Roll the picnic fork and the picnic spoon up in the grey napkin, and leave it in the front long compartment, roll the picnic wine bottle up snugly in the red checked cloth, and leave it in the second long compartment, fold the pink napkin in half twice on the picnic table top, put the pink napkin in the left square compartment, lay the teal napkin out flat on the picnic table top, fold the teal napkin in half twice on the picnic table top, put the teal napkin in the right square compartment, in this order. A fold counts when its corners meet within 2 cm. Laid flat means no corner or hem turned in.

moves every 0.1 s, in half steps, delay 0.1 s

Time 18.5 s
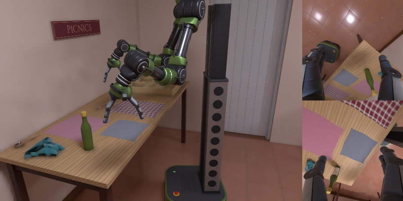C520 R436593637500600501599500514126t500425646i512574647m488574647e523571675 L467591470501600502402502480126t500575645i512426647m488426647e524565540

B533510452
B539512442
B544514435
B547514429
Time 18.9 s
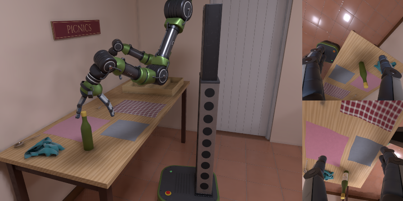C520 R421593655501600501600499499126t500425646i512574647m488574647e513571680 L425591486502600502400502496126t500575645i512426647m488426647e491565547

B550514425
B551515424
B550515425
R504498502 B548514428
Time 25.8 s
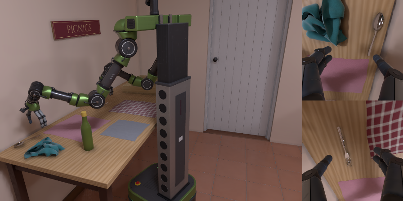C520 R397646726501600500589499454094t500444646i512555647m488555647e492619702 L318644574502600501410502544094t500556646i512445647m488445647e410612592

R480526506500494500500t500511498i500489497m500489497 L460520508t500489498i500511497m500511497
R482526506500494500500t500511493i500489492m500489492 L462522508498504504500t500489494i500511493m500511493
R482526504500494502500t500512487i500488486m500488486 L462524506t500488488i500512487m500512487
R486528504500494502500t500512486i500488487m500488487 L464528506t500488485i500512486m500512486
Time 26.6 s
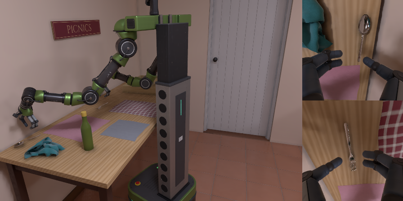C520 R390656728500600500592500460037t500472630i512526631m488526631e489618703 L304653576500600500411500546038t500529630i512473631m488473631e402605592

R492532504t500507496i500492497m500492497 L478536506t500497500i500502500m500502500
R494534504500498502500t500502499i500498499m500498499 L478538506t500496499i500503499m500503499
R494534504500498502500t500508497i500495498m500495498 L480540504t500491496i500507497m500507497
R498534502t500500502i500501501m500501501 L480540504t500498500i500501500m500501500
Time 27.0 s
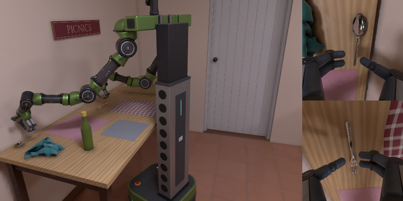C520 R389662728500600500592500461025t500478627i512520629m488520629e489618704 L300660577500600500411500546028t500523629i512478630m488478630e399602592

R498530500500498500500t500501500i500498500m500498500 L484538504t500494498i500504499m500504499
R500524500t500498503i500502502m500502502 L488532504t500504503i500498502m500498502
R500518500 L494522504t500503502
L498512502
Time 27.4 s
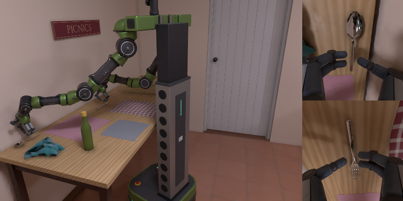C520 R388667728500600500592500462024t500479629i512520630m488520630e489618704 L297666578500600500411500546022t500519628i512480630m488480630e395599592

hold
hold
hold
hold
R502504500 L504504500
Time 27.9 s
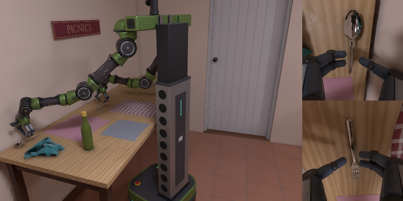C520 R388668728500600500592500462026t500478630i512521631m488521631e489618704 L296667578500600500411500546026t500522629i512479631m488479631e395598592

R502510500 L504510500
R502516500500498502500 L506514498
R504518498 L506518498500498500500
R506518500 L506518498
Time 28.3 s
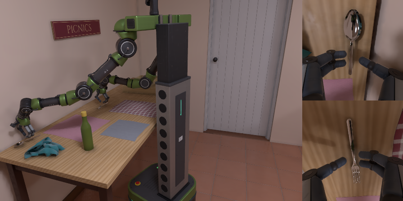C520 R388670728500600500593500462026t500478630i512521631m488521631e489618704 L296670578500600500411500546026t500522629i512479631m488479631e395598591

R506518500 L506520498
R504518500500498500500 L506518498500498500500
R504516500 L506516498
R502510500 L504508498
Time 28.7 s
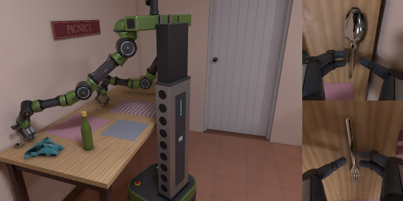C520 R388673728500600500593500463026t500478630i512521631m488521631e490618704 L297673577500600500411500545026t500522629i512479631m488479631e394597591

hold
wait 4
L504498500
R504500500
L504500500
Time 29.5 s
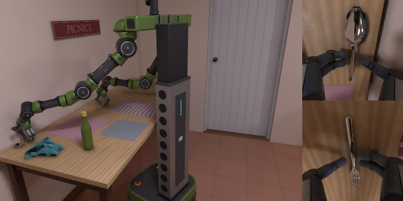C520 R388674728500600500593500464026t500478630i512521631m488521631e490618704 L297674577500600500411500545026t500522629i512479631m488479631e394597591

R504502500
R502502500 L502500500
R502504500 L502500502
L504502502
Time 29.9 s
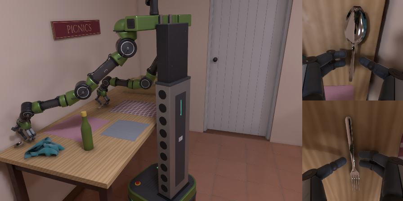C520 R388675728500600500593500464026t500478630i512521631m488521631e490618704 L297675577500600500411500545026t500522629i512479631m488479631e393596591

R502502500
L504500500
R502502500 L504500500
L504500500
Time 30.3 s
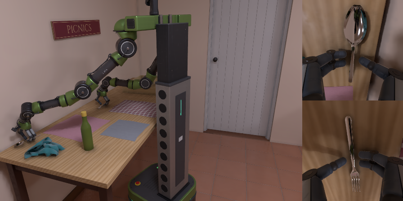C520 R388675728500600500593500464026t500478630i512521631m488521631e490618704 L297676577500600500411500545026t500522629i512479631m488479631e393596591

R502502500 L504500500
hold
hold
hold
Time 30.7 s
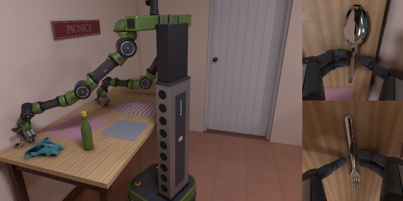C520 R388676728500600500593500464026t500478630i512521631m488521631e489618704 L297676577500600500411500545026t500522629i512479631m488479631e393596591

R504500500 L504498502
hold
R504502500 L504500502
L504500500
R502502500 L504500500
R502502500 L504500500
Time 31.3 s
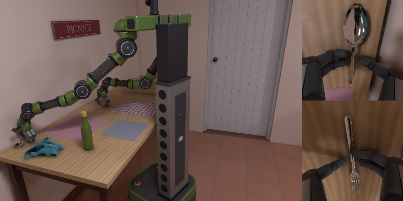C520 R388676728500600500593500464026t500478630i512521631m488521631e490618704 L297677577500600500411500545026t500522629i512479631m488479631e393596591

R502502500 L502500500
R502502500 L504500500
R502502500 L504502500
R502502500 L504500500
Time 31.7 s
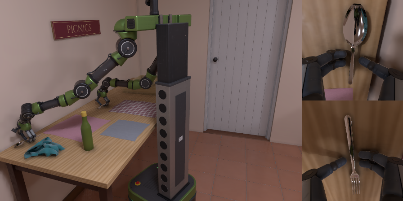C520 R388677728500600500593500464026t500478630i512521631m488521631e489618704 L297677577500600500411500545026t500522629i512479631m488479631e393595591

R502504500t500499500
hold
R504502500 Lt500501501
hold
hold
Lt500502501
Rt500498501
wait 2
Rt500504501i500495500m500495500 Lt500496501i500505500m500505500
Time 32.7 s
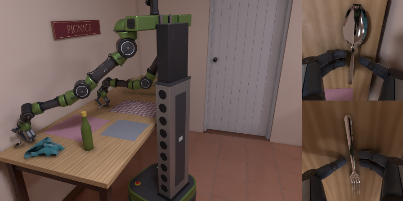C520 R388677728499600500593501464026t500478629i512521631m488521631e490618704 L297677577500600500411500545026t500522629i512479631m488479631e392595591

hold
Rt500505500i500495500m500495500 Lt500495500i500505500m500505500
Rt500505500i500495500m500495500 Lt500495500i500505500m500505500
Rt500505500i500495500m500495500 Lt500495500i500505500m500505500
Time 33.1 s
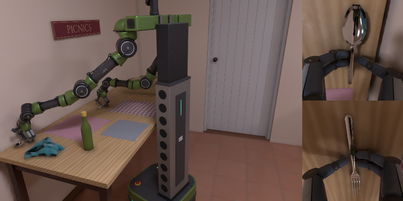C520 R388677728499600500593501464016t500483629i512516631m488516631e489618704 L296677577500600500411499545016t500517629i512484631m488484631e392595591

R504500500t500505500i500495500m500495500 Lt500495500i500505500m500505500
Rt500504501i500495500m500495500 Lt500495500i500505500m500505500
Rt500504501i500495500m500495500 Lt500495500i500505500m500505500
Rt500504501i500495500m500495500 Lt500496501i500505500m500505500
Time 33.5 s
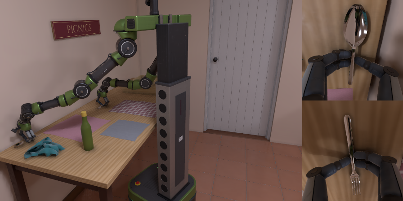C520 R388677728500600500593501464006t500488630i512510631m488510631e489618704 L296677577500600500411500545004t500511629i512490631m488490631e392595591

Rt500501499i500499499m500499499 Lt500501501i500505500m500500499
R504502500t500502498i500498498m500498498 Lt500501500i500500499m500501499
Rt500503497 Lt500499499i500501499m500501499
Rt500504498i500497498m500497498 Lt500496498i500502498m500504499
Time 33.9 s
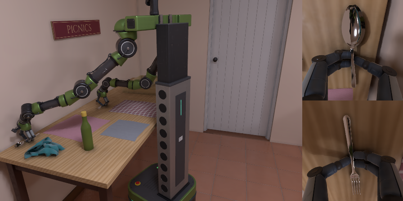C520 R388677728500600500593500464004t500488629i512510631m488510631e489618704 L297677577500600500411500545001t500510629i512493630m488491630e392595591

Lt500496499i500502499
hold
L504498502
Lt500499500i500501500
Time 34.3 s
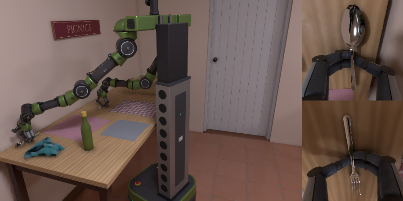C520 R388677728500600500593500464004t500488629i512509630m488509631e489618704 L297677577500600500411500545000t500506627i512494629m488494629e392595591

Lm500501500
L504500500
R502502500 Li500501500
Lt500499500
L504498500m500501500
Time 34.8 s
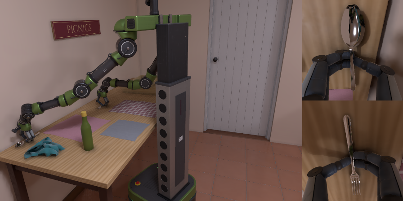C520 R388677728500600500593500464004t500489629i512509630m488509631e489618704 L297677577500600500411500545000t500506627i512495629m488495629e392595591

R502500500
Li500501500
hold
L504500500
hold
Lm500501500
L504498500
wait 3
R504496500 L504494500
R502490500 L504488500
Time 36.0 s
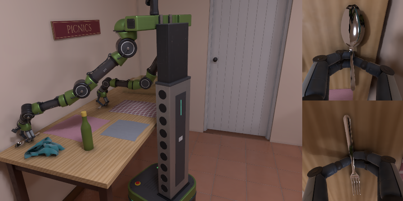C520 R388677728500600500593500464004t500489629i512509630m488509631e489618704 L297677577500600500411500545000t500506627i512495630m488495630e392595591

R502484500 L504482500
R502476500 L506476500
R504474500 L506472500i500501500
R504472500 L504472500m500501499
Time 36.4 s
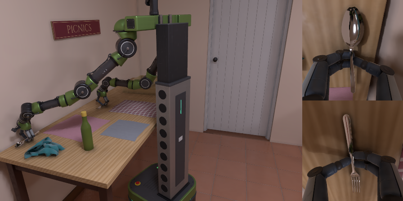C520 R388675728500600500593500464004t500489629i512509630m488509631e490618704 L297675577500600500411500545000t500506628i512495630m488495630e394597591

R504474500 L502472500
R502474500i500499500m500499500 L502474500
R502500500t500501502i500498501m500498501 L504498500m500501500
Rt500503502i500497501m500497501
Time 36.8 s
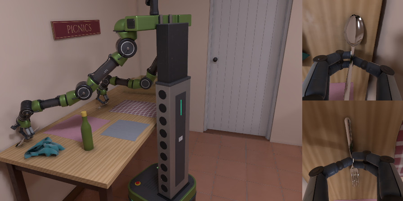C520 R388671728500600500593500464000t500492628i512507629m488507629e490618704 L297671577500600500411500545000t500506628i512495630m488496629e395598591

R504510500
Rt500501500i500499500m500499500 Li500502499
Rt500503498i500497499m500497499
hold
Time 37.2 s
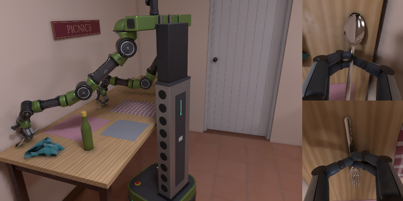C520 R388672728500600500593500464000t500494630i512505630m488505630e490618704 L297673577500600500411500545000t500506628i512496630m488496630e395598591

R502496500i500498499m500498499 Li500501500
R502492496t500496500i500504500m500504500 L502500502t500504501i500495500m500495500
R500486492t500488500i500511500m500511500 L502502502t500512502i500489501m500488501
R500482490t500485501i500513500m500513500 L502504500t500513501i500486500m500484501
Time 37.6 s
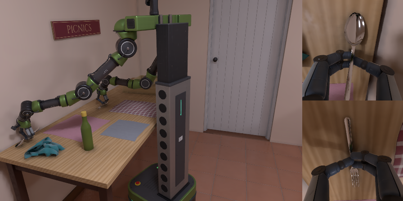C520 R388672728500600500593500464000t500493629i512505630m488505630e490618703 L297673577500600500411500545000t500508628i512494630m488494630e394597591

R500478488t500487501i500514501m500514501 L502504500t500513501i500487500
R498478488 L502506500i500488500
R498476488 L502506502i500490500
R498478488 L502504502i500496500
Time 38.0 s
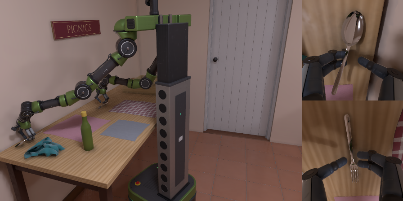C520 R387668726500600500593500464024t500478630i512520631m488520631e489618703 L297674577500600500411500545025t500522630i512479630m488480631e393596591

R500482490 L502504502500498500500i500501500
R500488494
hold
hold
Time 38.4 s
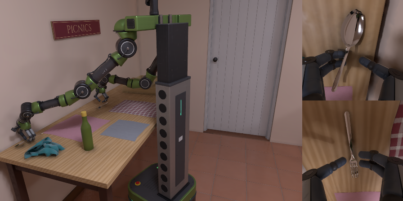C520 R387666724500600500593500464026t500478630i512521631m488521631e489618702 L296676577500600500410500544027t500523630i512478630m488479631e393596591

Li500501500
L504496500
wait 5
L504486500
L504476500
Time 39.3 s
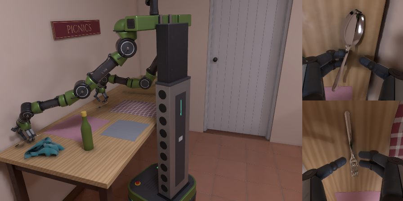C520 R387666724500600500593500464026t500478630i512521631m488521631e489618702 L296675577500600500410500544027t500523630i512479630m488479631e393596591

L506468500
L506464500500500502500
L508464500
L512468496
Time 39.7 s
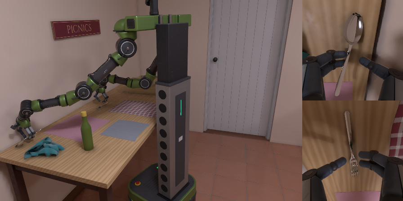C520 R387666724500600500593500464026t500478630i512521631m488521631e489618702 L297670577500600500410499544027t500523630i512479630m488479631e395599591

L518470492
L522474488
L524480486
L524482486
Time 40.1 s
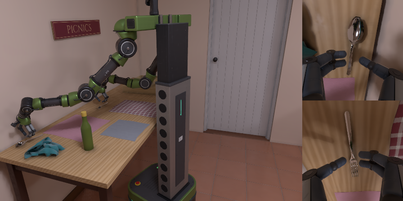C520 R387666724500600500593500464026t500478630i512521631m488521631e489618702 L299666575499600500410499544027t500523630i512479630m488479631e399602591

hold
hold
L506496498
hold
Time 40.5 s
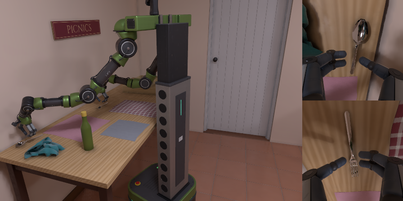C520 R387666724500600500593500464026t500478630i512521631m488521631e489618702 L301665574499600500410499544027t500523630i512479630m488479631e400604591

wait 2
Lt500502502i500498502m500498502
Lt500514511i500487511m500487510
Lt500533517i500468517m500467517
Lt500544514i500459514m500459514
Lt500538505i500464506m500464506
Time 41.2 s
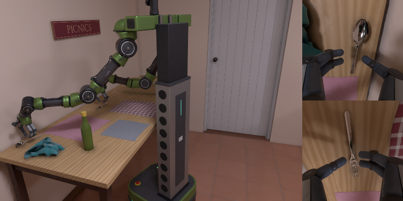C520 R387666724500600500593500464026t500478630i512521631m488521631e489618702 L301665574500600500410499544067t500543644i512459645m488459645e400604591

Lm500479500
Lt500510498i500487498m500487498
Li500493499
hold
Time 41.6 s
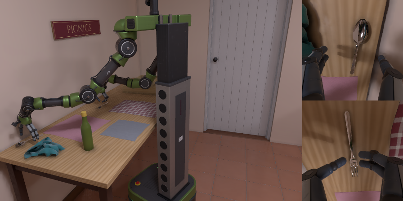C520 R387666724500600500593500464026t500478630i512521631m488521631e489618702 L301665574500600500410499544126t500574645i512429647m488429647e400604591

Rt500498502i500502502m500502502 Lm500498500
Rt500486511i500513511m500513511
Rt500467517i500533517m500533517
Rt500455514i500541514m500541514
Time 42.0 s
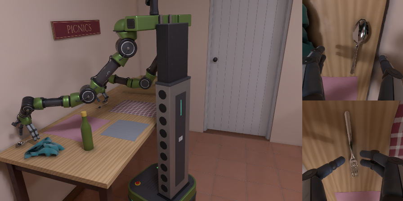C520 R387666724500600500593500464052t500465640i512533642m488533642e489618702 L301665574499600500410499544126t500575645i512426647m488426647e400604591

Rt500462506i500536506m500536506
Ri500521500m500521500
Rt500490498i500513498m500513498
hold
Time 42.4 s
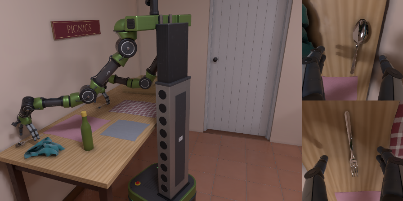C520 R387666724500600500593500464126t500427646i512569648m488569648e489618702 L301665574499600500410499544126t500575645i512426647m488426647e400604591

hold
R502498502t500508500i500492500m500492500 L502496500500502500500t500491500i500509500m500508500
Rt500512500i500488500m500489500 Lt500487500i500512500m500512500
R502498504m500489500 L502498500500502500500t500488500i500511500
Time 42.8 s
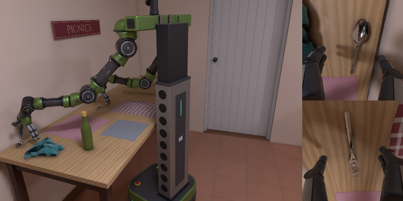C520 R387666724500600500593500464117t500432646i512566647m488566647e489618702 L301665574500600500411500545117t500568646i512434647m488433647e400603591

R502498504500502500500t500510499i500490499m500490499 L502498500500502500500t500488500i500511500m500510500
R502498506t500510499i500490499m500490499 L502498500500504500500t500488500i500511500m500511500
R502500506t500511500i500489500m500489500 Lt500488500i500511500m500511500
R504500506t500511500i500488500m500488500 L502498500500504500500t500488500i500511500m500510500
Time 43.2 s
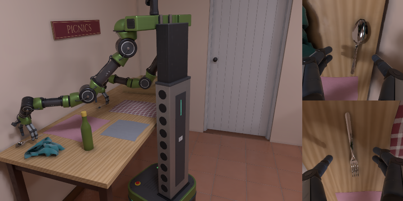C520 R387666725500600500593500463092t500445646i512553646m488553646e488617703 L301665574500600500411500546090t500553646i512447647m488446647e400603590

R504500504t500512500i500487500m500488500 Lt500488500i500511500m500511500
R504502504t500511500i500488500m500488500 L500498502500502500500t500488500i500511500m500511500
R502502502t500511500i500488500m500488500 L498500502500502500500t500488500i500511500m500511500
R502504502t500512500i500488500m500488500 L494502504t500488500i500512500m500511500
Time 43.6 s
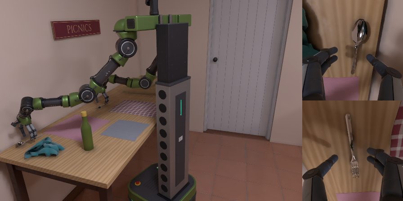C520 R387666726500600500593500463065t500458646i512539647m488540647e488618703 L301665574500600500412500547064t500539646i512459647m488458647e399602590

R502504500t500512500i500488500m500488500 L492504504t500488500i500512500m500512500
R502506500t500512500i500488500m500488500 L494506506t500488500i500512500m500512500
R502506500t500512500i500488500m500488500 L496508504t500488500i500513500m500513500
R502510500t500513500i500488500m500488500 L498510504t500494500i500513500m500513500
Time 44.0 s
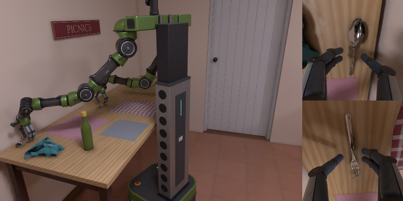C520 R387667726500600500593500463037t500472646i512525647m488526647e488618703 L299667574500600500412500548036t500525646i512473647m488472647e397600590

R502512502t500503499i500498499m500498499 L500512502t500494500i500506500m500506500
R502514502t500506498i500495499m500495499 L504514502i500505500m500506500
R502512502t500502500i500499500m500499500 L504514500t500496499i500502499m500503499
R502512500t500505499i500496499m500496499 L504514500t500494498i500505498m500505498
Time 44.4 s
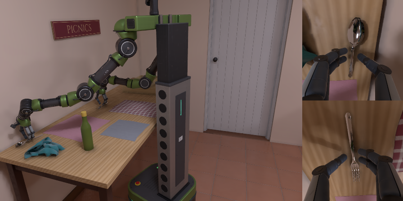C520 R387670726500600500593500463023t500480645i512519646m488520646e488617703 L299670575500600500412500548022t500519646i512481647m488480647e397600590

R504508500t500505499i500496499m500496499 L502510500t500499500i500501500m500502500
R504506500t500499500i500500501m500500501 Lt500501500m500501500
Rt500501500i500499500m500499500 Lt500503501i500499501
Rt500499501i500501501m500500501 L504498500
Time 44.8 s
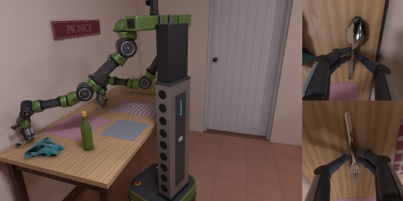C520 R387671726500600500593500463019t500482644i512518646m488518646e488618703 L299671575500600500412500548019t500518645i512482647m488482647e396599590

Rt500501500i500499500m500499500
Rt500504499i500497499m500497499
Rt500501500i500499500m500499500
Rt500499501i500500501m500500501
R502500498i500501501m500501501 L502498500
R502502496 L502498498
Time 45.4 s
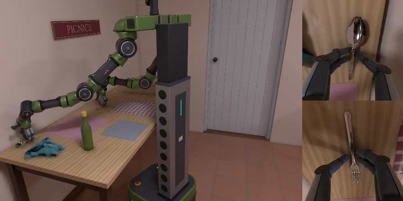C520 R387671726500600500593500463017t500483645i512517647m488517647e488618703 L299671575500600500412500548020t500519645i512482647m488482646e396599590

R500504494 L502498498
R500504492 L502498498
R500506492
L502498500
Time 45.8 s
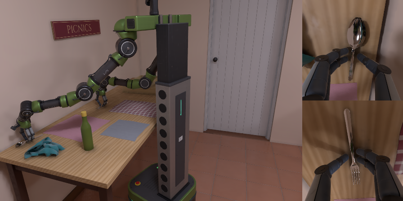C520 R386672725500600500593500463018t500482645i512517647m488517647e488618703 L299672574500600500412500548020t500519645i512482647m488482646e396599590

hold
R502500500500500500500
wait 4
Rt500505500i500495500m500495500 Lt500495500i500505500m500505500
hold
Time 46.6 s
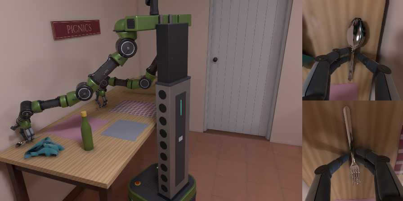C520 R386673725500600500593500463017t500483646i512516647m488517647e488617702 L298672574500600500412500548019t500518645i512482647m488483646e396599590

Rt500505500i500494500m500494500 Lt500495500i500506500
Rt500505500i500494500m500494500 Lt500495500i500506500m500505500
Rt500505500i500494500m500494500 Lt500495500i500506500m500505500
Rt500505500i500494500m500494500 Lt500495500i500506500m500505500
